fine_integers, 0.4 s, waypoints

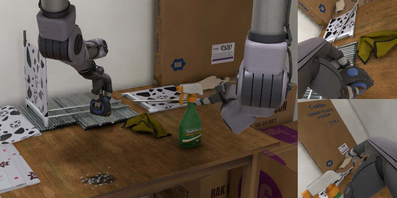R 504 -83 213, 61 75 -26, 79 -55 25, 96, tips 15 -12 123, 26 105 124, 5 107 125, -16 106 122, -39 99 105. L 561 302 132, 1 0 -100, -96 27 -1, 26, tips 15 -23 124, 22 -64 125, 5 -64 125, -12 -63 121, -31 -61 110. Base. Camera -804 -199 655, 92 22 -33, 24 -97 1
50396,-8267,21296,-18679,-12153,-16291,9600,1521,-1247,12294,2592,10539,12441,500,10668,12539,-1608,10599,12177,-3905,9896,10479,56118,30235,13239,-18916,25007,-55,2580,1542,-2323,12411,2200,-6416,12494,500,-6389,12499,-1220,-6292,12104,-3106,-6136,10973,0,0,0

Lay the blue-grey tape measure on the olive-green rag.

50415,-8237,21305,-18722,-12174,-16292,9577,1535,-1246,12313,2568,10614,12415,500,10734,12474,-1645,10604,12177,-3966,10220,10275,56160,30246,13329,-18901,24996,-43,1115,1989,-6220,10813,2013,-4158,11589,500,-5429,12147,-1128,-5696,11967,-3120,-6191,10974,1244,-1435,1
